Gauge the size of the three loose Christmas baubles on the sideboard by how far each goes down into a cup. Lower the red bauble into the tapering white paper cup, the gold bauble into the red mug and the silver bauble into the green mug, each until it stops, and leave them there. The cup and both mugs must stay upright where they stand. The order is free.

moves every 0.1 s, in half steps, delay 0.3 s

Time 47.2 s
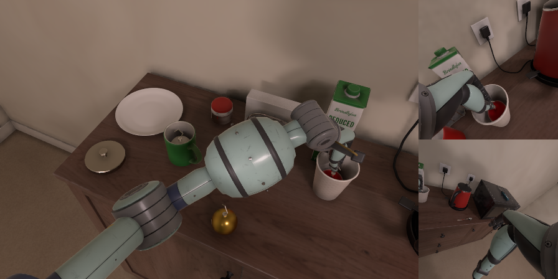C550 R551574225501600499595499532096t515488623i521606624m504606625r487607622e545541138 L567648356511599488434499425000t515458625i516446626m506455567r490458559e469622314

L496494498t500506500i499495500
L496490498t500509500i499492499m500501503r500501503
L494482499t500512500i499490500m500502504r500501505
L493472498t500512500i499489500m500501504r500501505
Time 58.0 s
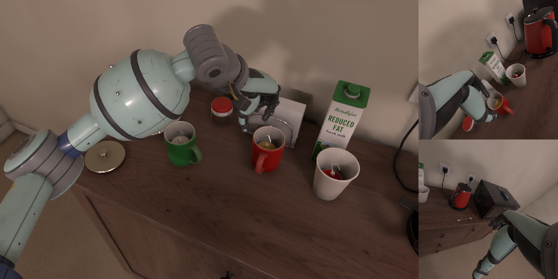C550 R550574225501600499595499532096t515488623i521606624m504606625r487607622e545541138 L520616361499600501417499444021t515478625i515429625m506456574r490460566e427605329

hold
hold
hold
hold
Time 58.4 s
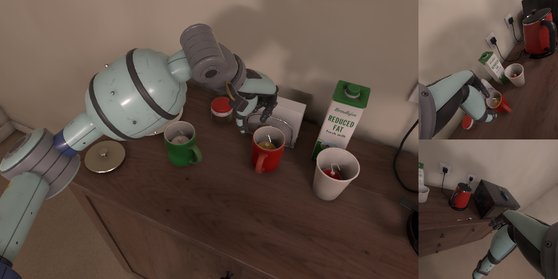C550 R551574225501600499595499532096t515488623i521606624m504606625r487607622e545541138 L520616361498600500417499444021t515478625i515429625m506456574r490460566e427605329

hold
hold
hold
hold
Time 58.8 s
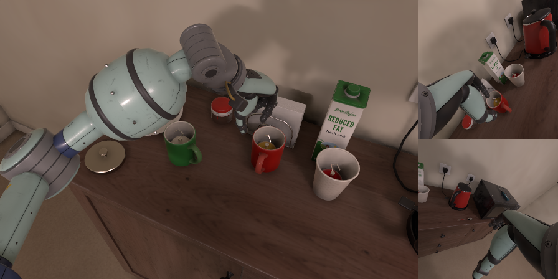C550 R551574225501600499595499532096t515488623i521606624m504606625r487607622e545541138 L519616361498600500417499444021t515478625i515429625m506456574r490460566e427605329

hold
hold
hold
hold
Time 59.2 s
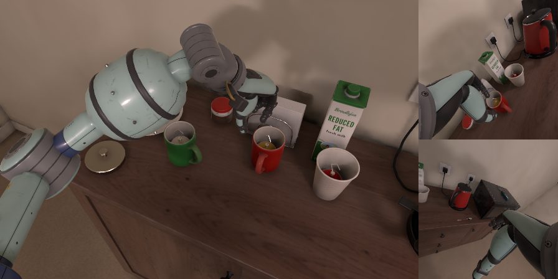C550 R551574225501600499595499532096t515488623i521606624m504606625r487607622e545541138 L520616361498600500417499444021t515478625i515429625m506456574r490460566e427605329

hold
hold
hold
hold
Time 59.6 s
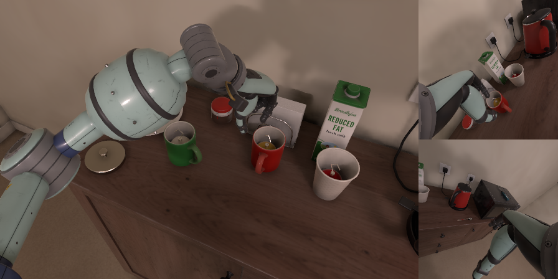C550 R551574225501600499595499532096t515488623i521606624m504606625r487607622e545541138 L520616361498600500417499444021t515478625i515429625m506456574r490460566e427605329

done
